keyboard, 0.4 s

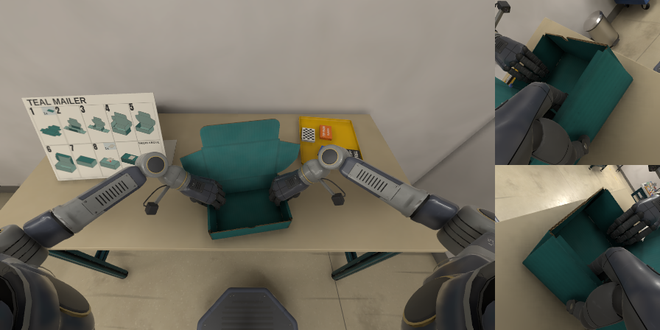R 115 613 319, -8 99 11, -95 -4 -31, 3, tips 14 36 124, 19 55 125, 4 53 124, -12 51 121, -27 50 109. L -124 607 304, 8 99 13, -98 5 21, 19, tips 16 -34 122, 21 -67 125, 4 -68 124, -12 -66 122, -27 -68 109. Base. Head 0 52. Camera 1491, 0 79 61, 100 0 0

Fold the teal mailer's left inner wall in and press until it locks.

R> x3 thumb 2 1 1 ring 0 -1 -1 L> a1 f6 w1 x19 thumb 0 -8 -2 index 0 5 -2 middle 0 5 0 ring 0 3 0 little 0 3 0
